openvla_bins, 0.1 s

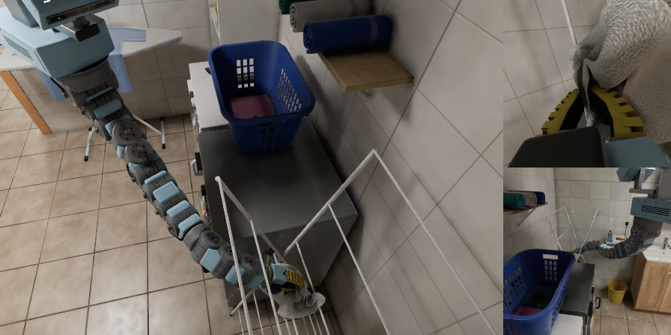R 163 396 1027, 85 34 41, -53 63 57, 8. Base. Camera 1041, 1 -64 -77

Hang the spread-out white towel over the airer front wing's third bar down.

128 128 128 128 128 128 20 128 128 128
